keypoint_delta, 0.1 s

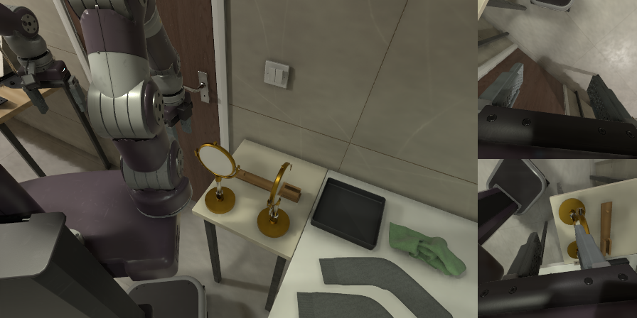R -165 546 592, 2 100 0, 48 -1 88, 50. L -478 472 625, 0 100 0, -100 0 -10, 94. Base. Camera 891, 0 74 68, 100 0 0

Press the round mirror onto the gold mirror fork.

R489508499497499499497500499 L500500500500500500500500500
